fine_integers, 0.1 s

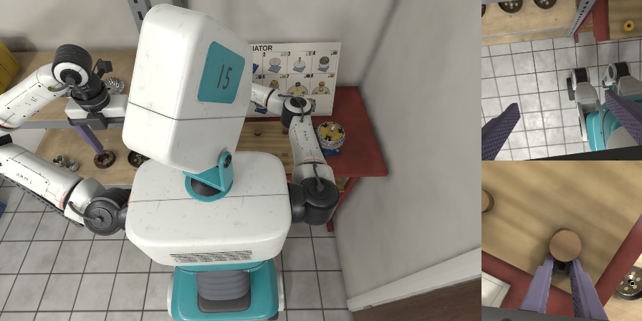R 546 -12 25, 0 0 -100, -32 95 0, 25. L 231 240 331, 0 0 -100, 0 -100 0, 128. Base. Camera -215 -67 912, 55 0 -83, -4 -100 -2
54604,-1211,2517,5140,-30969,11,2450,23116,24038,33133,31412,7,0,12800,0,0,0

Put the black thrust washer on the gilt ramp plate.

54668,-1135,3317,5139,-30977,12,33,23114,24038,33133,31413,7,0,12800,-1,6,4
